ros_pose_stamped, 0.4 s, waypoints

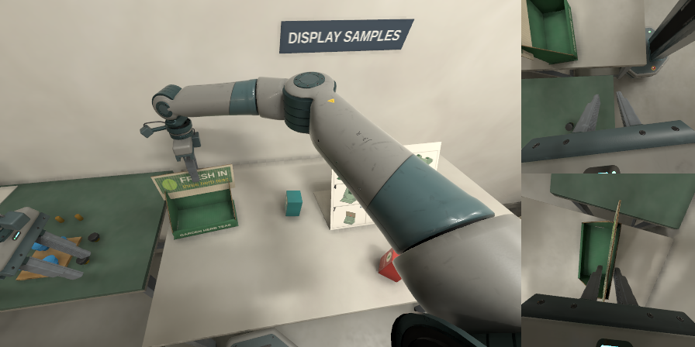R 648 113 202, 0 0 -100, 100 4 0, 28. L 405 392 181, 1 -26 -97, -100 -4 0, 40. Base. Head -11 45. Camera 136 -13 682, 69 -14 -71, -20 -98 0
right_pose: {position: {x: 0.6476, y: 0.1132, z: 0.2018}, orientation: {x: -0.693, y: -0.721, z: 0.002, w: 0.001}}
right_gripper: {position: 0.0281}
left_pose: {position: {x: 0.4054, y: 0.3920, z: 0.1809}, orientation: {x: 0.715, y: -0.687, z: 0.095, w: 0.091}}
left_gripper: {position: 0.0400}
base: {forward: 0.0000, left: 0.0000, turn_left: 0.000}
head: {pan: -0.200, tilt: 0.780}

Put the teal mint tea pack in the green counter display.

right_pose: {position: {x: 0.6200, y: 0.0779, z: 0.2618}, orientation: {x: -0.693, y: -0.721, z: 0.002, w: 0.002}}
right_gripper: {position: 0.0681}
left_pose: {position: {x: 0.4053, y: 0.3915, z: 0.1813}, orientation: {x: 0.715, y: -0.687, z: 0.092, w: 0.087}}
base: {forward: 0.0001, left: 0.0002, turn_left: 0.000}
head: {pan: -0.198, tilt: 0.779}
